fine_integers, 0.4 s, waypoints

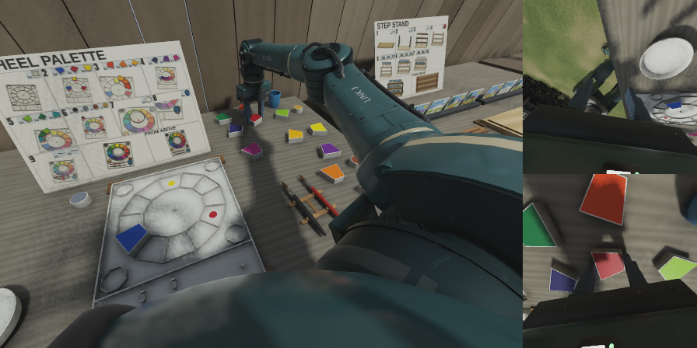R 610 -438 21, 0 0 -100, -2 -100 0, 46. L 286 326 156, -32 -20 -93, 73 -68 -10, 58. Base. Head -39 46. Camera 92 -51 383, 54 -44 -72, -63 -78 0
60993,-43754,2112,-31413,237,-10,4612,28611,32617,15630,27668,12362,-5872,5819,0,0,0,-6806,7990

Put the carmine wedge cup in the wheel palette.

60199,-42892,6450,-31400,-865,-25,4322,28607,32621,15631,27668,12361,-5871,5819,5,-13,0,-6787,7982
